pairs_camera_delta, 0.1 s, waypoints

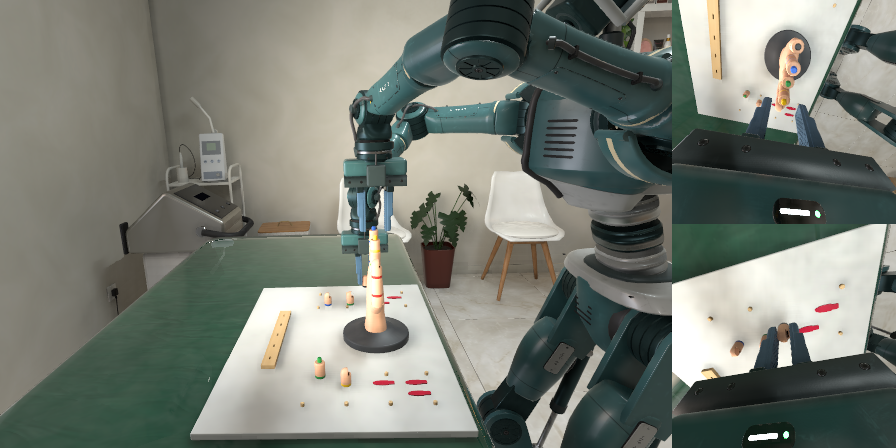R 74 136 1057, 4 97 23, 100 -4 -5, 16. L 73 0 791, 3 97 23, 100 -3 -2, 35. Base. Camera 452, -4 -97 -24

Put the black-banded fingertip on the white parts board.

R: position x=+1 y=+8 z=+3 rotation rx=+0.2 ry=-0.3 rz=+0.1 grip=-7 | L: position x=-1 y=+1 z=+0 rotation rx=+0.4 ry=+0.1 rz=-0.2 | base forward=-1 left=+0 turn_left=+0.0
